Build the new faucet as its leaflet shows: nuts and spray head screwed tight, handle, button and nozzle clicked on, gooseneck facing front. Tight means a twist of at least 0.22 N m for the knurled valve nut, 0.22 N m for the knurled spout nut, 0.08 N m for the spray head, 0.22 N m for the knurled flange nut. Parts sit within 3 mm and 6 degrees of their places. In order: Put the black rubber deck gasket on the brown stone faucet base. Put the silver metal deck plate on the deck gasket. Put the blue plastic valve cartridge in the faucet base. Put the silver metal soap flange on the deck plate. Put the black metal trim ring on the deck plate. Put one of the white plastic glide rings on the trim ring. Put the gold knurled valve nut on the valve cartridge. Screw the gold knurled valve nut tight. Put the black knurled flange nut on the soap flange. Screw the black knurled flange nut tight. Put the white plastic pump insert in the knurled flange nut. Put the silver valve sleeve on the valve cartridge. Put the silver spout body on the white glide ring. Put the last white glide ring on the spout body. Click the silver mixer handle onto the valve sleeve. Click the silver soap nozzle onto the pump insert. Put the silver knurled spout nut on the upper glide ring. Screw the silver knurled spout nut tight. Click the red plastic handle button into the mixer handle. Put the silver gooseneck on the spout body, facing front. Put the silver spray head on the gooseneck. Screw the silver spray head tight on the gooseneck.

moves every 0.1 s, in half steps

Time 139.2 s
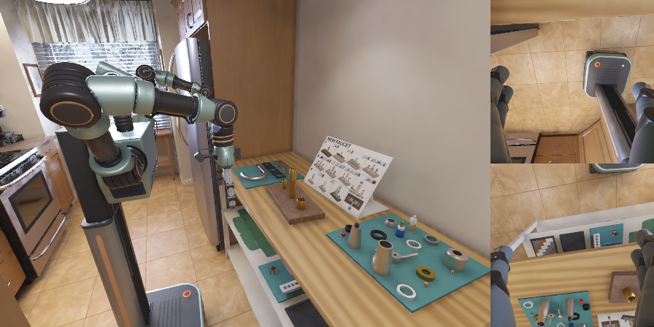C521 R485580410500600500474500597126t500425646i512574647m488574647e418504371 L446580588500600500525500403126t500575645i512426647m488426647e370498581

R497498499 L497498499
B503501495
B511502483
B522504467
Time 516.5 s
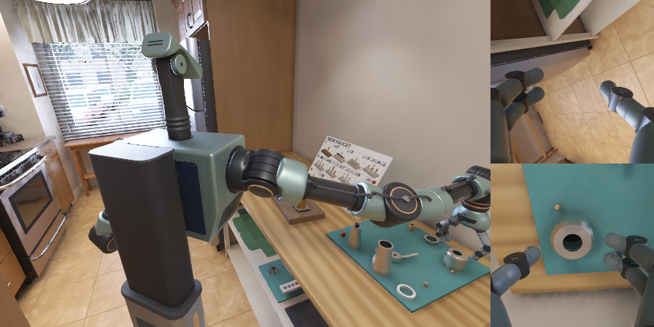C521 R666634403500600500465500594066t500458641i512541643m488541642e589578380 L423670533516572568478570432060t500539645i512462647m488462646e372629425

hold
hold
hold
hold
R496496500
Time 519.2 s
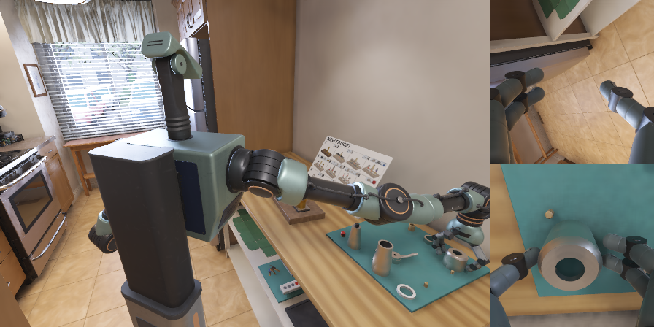C521 R666647403500600500465500594062t500460639i512539640m488539640e589581386 L423670533516572568478570432060t500539645i512462647m488462646e372629425

R498494494
R497496497
hold
hold
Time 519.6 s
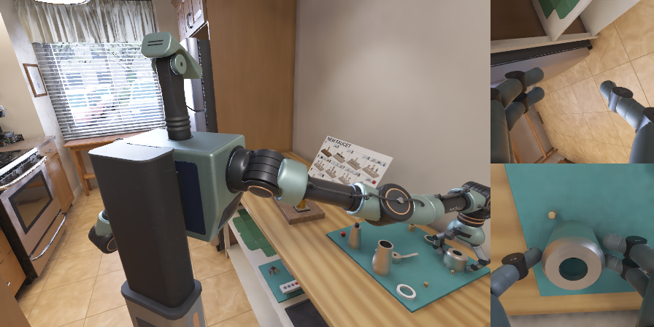C521 R666647403500600500465500594062t500460639i512539640m488539640e589581385 L423670533516572568478570432060t500539645i512462647m488462646e372629425

Rt500502497i500496494m500496494
Rt500505493i500495493m500495493
Ri500496493m500496493
Ri500496495m500496495
Rt500501498i500496497m500495497
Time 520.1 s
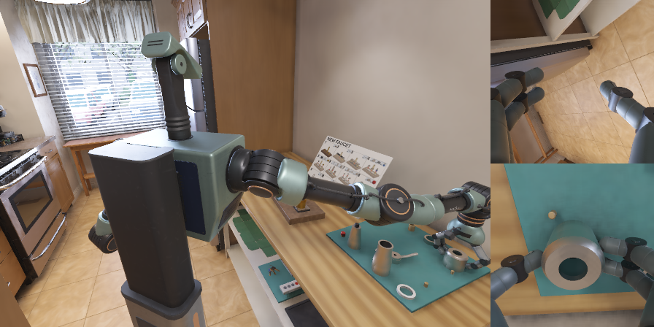C521 R666647403500600500465500594051t500465632i512533633m488533632e589581385 L423670533516572568478570432060t500539645i512462647m488462646e372629425

Rt500501499i500500499
Rt500500501i500501501m500496500
Rt500502503i500498499m500499499
Rt500507502i500494499m500496499
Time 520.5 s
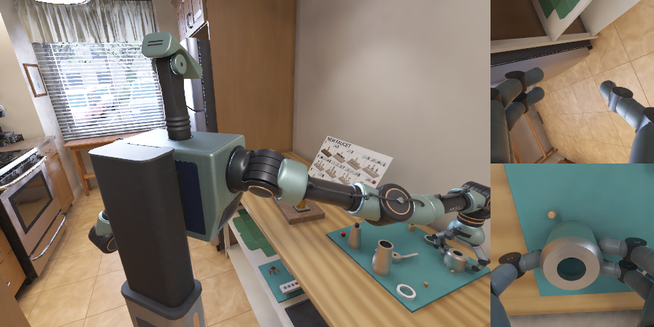C521 R666647403500600500465500594050t500464633i512533632m488530631e589581385 L423670533516572568478570432060t500539645i512462647m488462646e372629425

Rt500511499i500491497m500494497
Ri500493498m500494498
Rt500510495i500491497m500492498
R496494500t500510494m500492498
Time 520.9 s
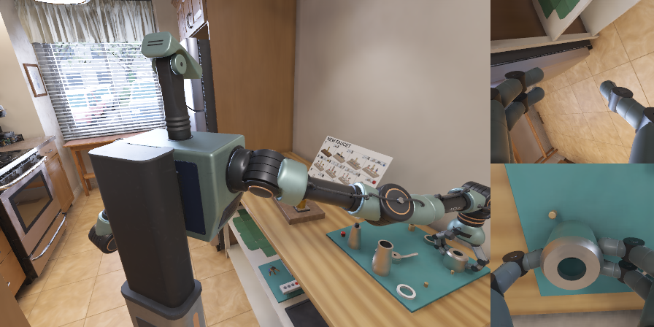C521 R666647403500600500465500594047t500467634i512531631m488530630e589581385 L423670533516572568478570432060t500539645i512462647m488462646e372629425

R496490500
R497484499
R497480497
R497478497
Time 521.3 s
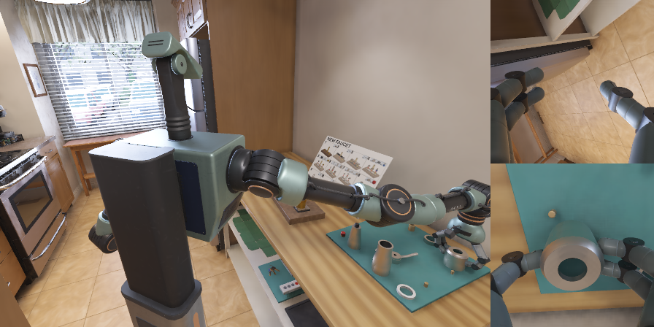C521 R666645403500600500465500594046t500467632i512531631m488530630e589581384 L423670533516572568478570432060t500539645i512462647m488462646e372629425

R497478497
R497480499
R497484499
R497486499
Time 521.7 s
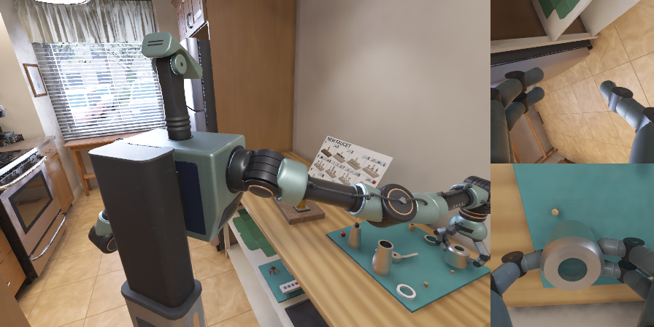C521 R666642403500600500465500594046t500467632i512531631m488530630e589580383 L423670533516572568478570432060t500539645i512462647m488462646e372629425

R496488500
hold
R497494497
hold
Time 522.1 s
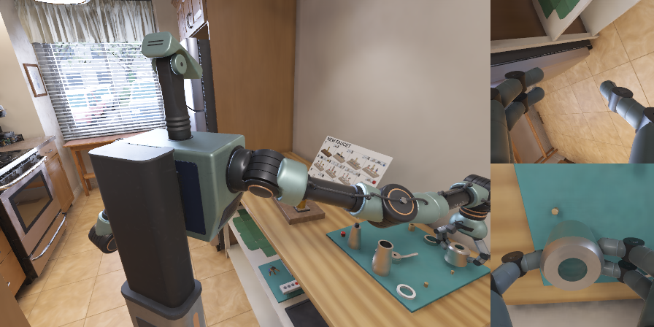C521 R666641403500600500465500594046t500467632i512531631m488530630e589580382 L423670533516572568478570432060t500539645i512462647m488462646e372629425

hold
hold
R496490500 L497494499
R496482500e500484504 L497484499e502486499
R497470499e500472506 L497474499e502474499
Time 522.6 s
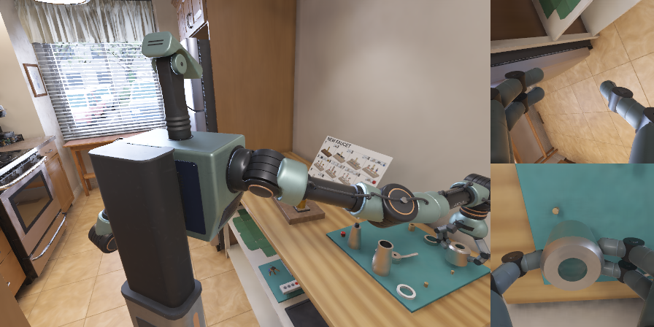C521 R666640403500600500465500594046t500467632i512531631m488530630e589579382 L423669533516572568478570432060t500539645i512462647m488462646e372628425

R497460499e500462506 L497466499e504464498
R496454500e501460502 L497458499e501460502
R496444500e500454500 L497448499e499456503
R495442498e502452499 L497446499e497456503
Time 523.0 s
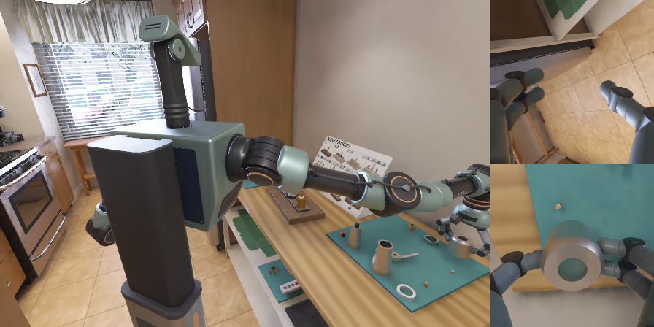C521 R666631403500600500465500594046t500467632i512531631m488530630e589571382 L423660533516572568478570432060t500539645i512462647m488462646e371620425

R497444497e500454500 L497450499e499456503
R497450497e501456502 L496454500e501456502
R497454499e501456502 L496456500e501458502
R496454500e501458502 L497456499e501458502
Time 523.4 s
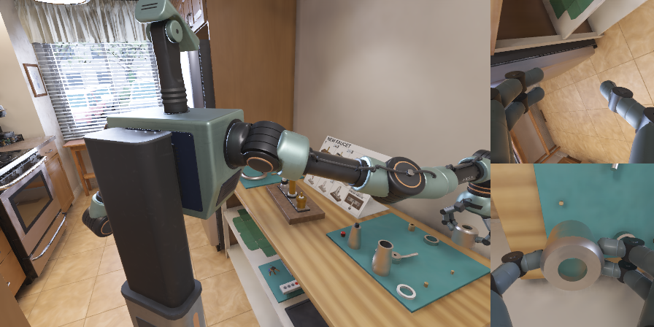C521 R666621403500600500465500594046t500467632i512531631m488530630e589561382 L423650533516572568478570432060t500539645i512462647m488462646e371611426

R496452500e501456502 L497456499e502458499
R495452498e501456502 L497458499e503458501
R497450497e501454502 L497454499e503456501
R497452497e502456504 L497456499e503458501
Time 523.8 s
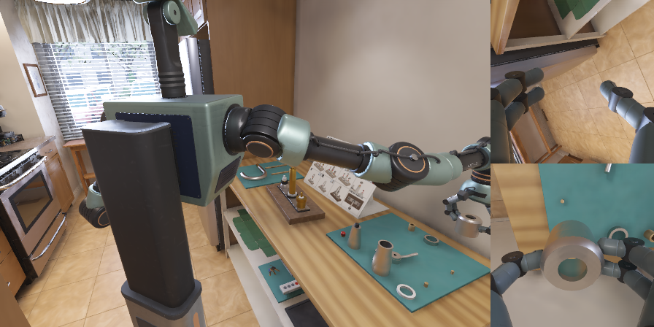C521 R666612403500600500465500594046t500467632i512531631m488530630e589552382 L423641533516572568478570432060t500539645i512462647m488462646e371601426

R496456500e500458504 L497460499e503460501
R496454500e499458503 L497456499e503458501
R496452500e501456502 L497454499e503458501
R495450498e501456502 L497454499e501456502
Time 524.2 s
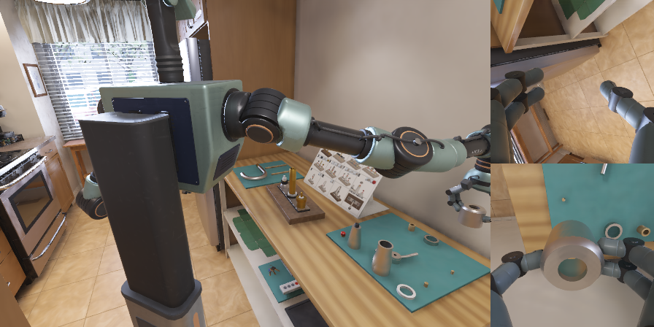C521 R666603403500600500465500594046t500467632i512531631m488530630e589543382 L423632533516572568478570432060t500539645i512462647m488462646e371593426

R495452498e501456502 L496456500e503456501
R495452498e502456504 L496456500e503458501
R496452500e502456504 L497456499e503458501
R496452500e500456504 L497456499e502458499
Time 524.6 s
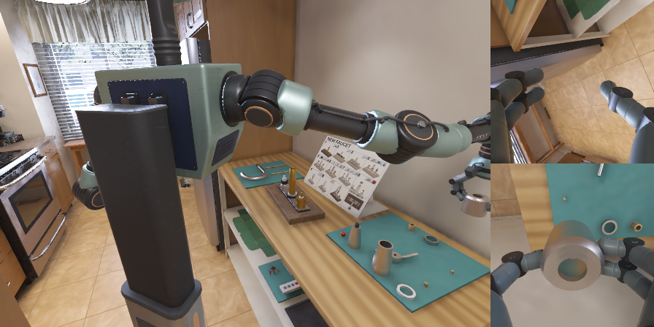C521 R666594403500600500465500594046t500467632i512531631m488530630e589534382 L423623533516572568478570432060t500539645i512462647m488462646e371583426

R497452499e502456504 L497456499e502458499
R497452497e501456502 L497456499e503458501
R495456498e499456503 L497460499e504458498
R495464498e500458506 L497468499e507458497
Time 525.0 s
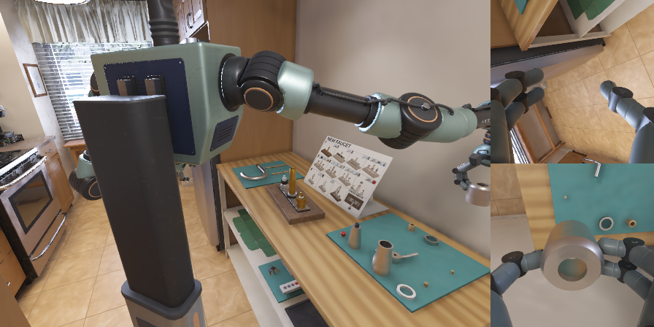C521 R666585403500600500465500594046t500467632i512531631m488530630e589525382 L423614533516572568478570432060t500539645i512462647m488462646e371574426

R496476500 L496478500
R496486500
hold
L497496499
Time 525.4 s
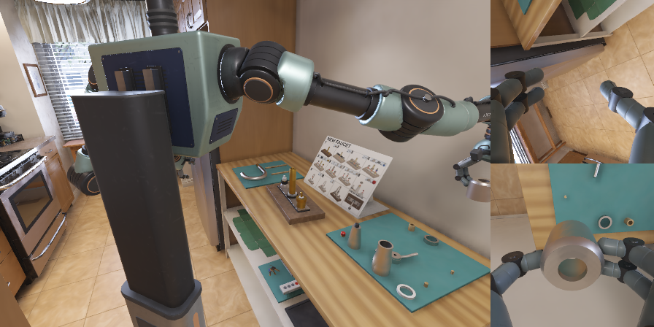C521 R666583403500600500465500594046t500467632i512531631m488530630e589522382 L423612533516572568478570432060t500539645i512462647m488462646e371571426

hold
hold
R482498509500496500500
R466504523500492500500
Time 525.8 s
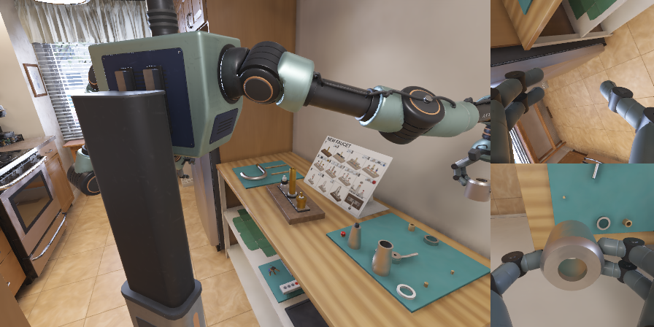C521 R665583404500600500464500593046t500467632i512531631m488529630e589523381 L423612533516572568478570432060t500539645i512462647m488462646e371571425

R446510537500486500500
R431514548500482500500t500511495i500492498
R423516554501480502500
R423516554503480501500
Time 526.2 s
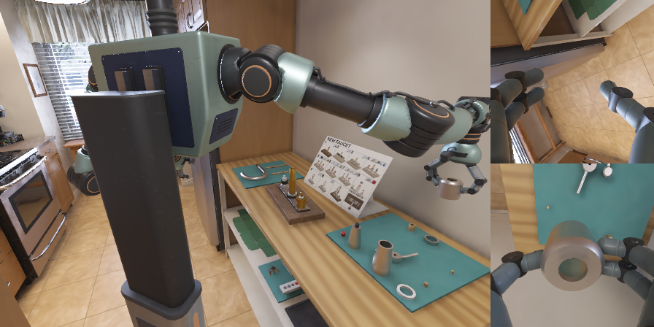C521 R651587414500600499452501588046t500467631i512531631m488530631e586526370 L423612533516572568478570432060t500539645i512462647m488462646e371571425

R425516555503480501500
R425516555501478502500
R426516552501480502500
R426516552503480501500
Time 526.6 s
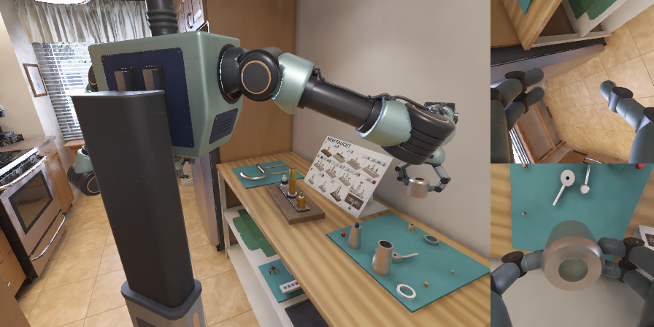C521 R636591426500600499440500580046t500467631i512531631m488530631e584529366 L423612533516572568478570432060t500539645i512462647m488462646e371571425

R426516550503480501500
R425516548501480502500
R424516551501480502500
R425518555501480502500
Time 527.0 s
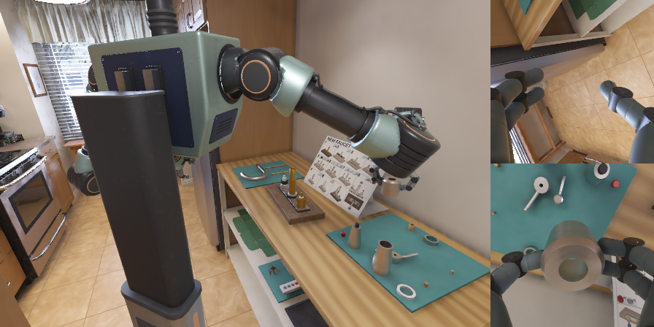C521 R621596436499600500429499570046t500467631i512531631m488530631e581537368 L423611533516572568478570432060t500539645i512462647m488462646e371571425

R425520555501480502500
R424520553501480502500
R424518553502478499500
R424516553502480499500
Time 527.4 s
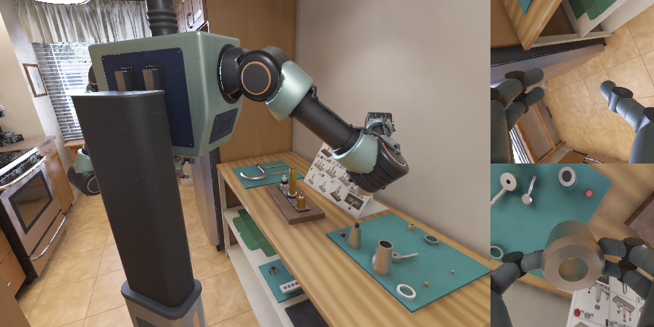C521 R608600447498600500420498560046t500467631i512531631m488530631e573549376 L423612533516572568478570432060t500539645i512462647m488462646e372571425

R425516555500480500500
R427516554500480500500
R427516554500480500500
R429516553501480502500
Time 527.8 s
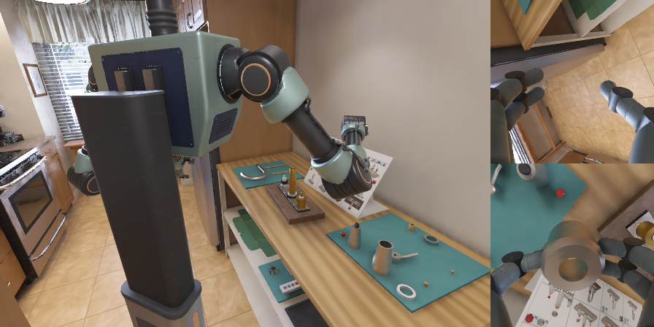C521 R591605460498600500411498547046t500467631i512531631m488530631e562561387 L423612533516572568478570432060t500539645i512462647m488462646e371571425

R429516553501480502500
R430518555500480500500
R427518554500480500500
R428518551500480500500
